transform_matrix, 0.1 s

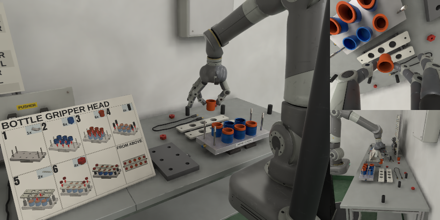R 506 -85 168, 16 -10 -98, 59 81 2, 39, tips 0 -32 176, 30 95 176, 0 31 177, -30 95 176. Base. Camera -268 625 524, 80 -48 -36, -53 -85 -4
matrix: -0.789 0.591 0.164 0.506 0.583 0.806 -0.099 -0.085 -0.191 0.018 -0.981 0.168; gripper: 0.039; thumb: 0.000 -0.032 0.176; index: 0.030 0.095 0.176; middle: 0.000 0.031 0.177; ring: -0.030 0.095 0.176
base: 0.000 0.000 0.000

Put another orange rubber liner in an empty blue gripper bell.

matrix: -0.732 0.666 0.145 0.464 0.656 0.746 -0.115 -0.099 -0.185 0.011 -0.983 0.170; gripper: 0.024; thumb: 0.000 -0.023 0.173; index: 0.030 0.096 0.176; middle: 0.000 0.016 0.173; ring: -0.030 0.095 0.177
